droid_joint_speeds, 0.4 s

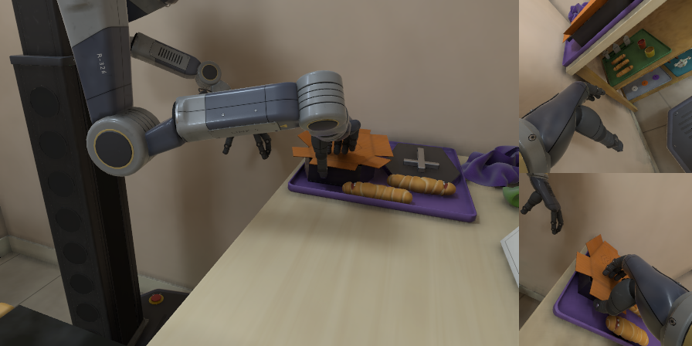R joints -4 12 2 88 56 -84 -74, 436 -11 854, 7 37 -93, 17 91 37, 55, tips 15 14 124, 21 83 125, 4 85 125, -12 86 122, -27 84 111. L joints 0 -54 19 119 40 -35 -39, 209 260 762, 0 0 -100, -100 9 0, 96, tips 15 12 123, 21 -106 124, 4 -106 125, -13 -107 122, -28 -104 102. Torso joints 609. Base. Camera 423 -705 1102, -16 91 -38, 98 18 2

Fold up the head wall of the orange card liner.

[-0.01, 0.00, -0.01, -0.03, 0.00, 0.03, -0.01, 0.37, 0.000, 0.000, 0.000, 0.000, 0.002, 0.000, 0.000, 0.000, 0.000, 0.000, 0.000, 0.000, 0.000, 0.000, 0.000, 0.00, 0.00, 0.00, 0.00, 0.00, 0.00, 0.00, 0.00, 0.000, 0.000, 0.000, 0.000, 0.000, 0.000, 0.000, 0.000, 0.000, 0.000, 0.000, 0.000, 0.000, 0.000, 0.000, 0.000, 0.000, 0.000, 0.000]
